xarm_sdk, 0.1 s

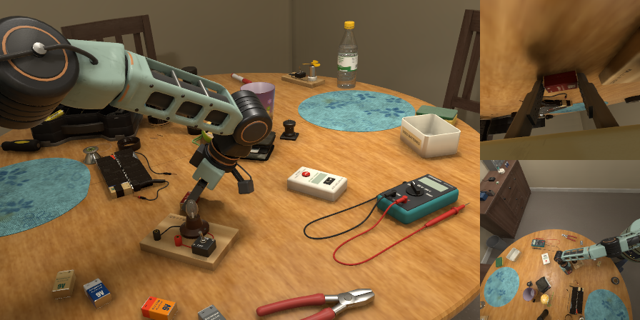R 688 -208 758, 0 56 -83, -100 0 1, 47. Camera -15 -540 1244, 85 26 -46, 27 -96 -6
arm.set_servo_cartesian([687.8, -207.7, 758.1, 179.6, 34.3, -90.2])
arm.set_gripper_position(504)

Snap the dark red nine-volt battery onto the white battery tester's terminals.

arm.set_servo_cartesian([688.3, -209.7, 762.7, 180.1, 32.5, -89.4])
arm.set_gripper_position(401)
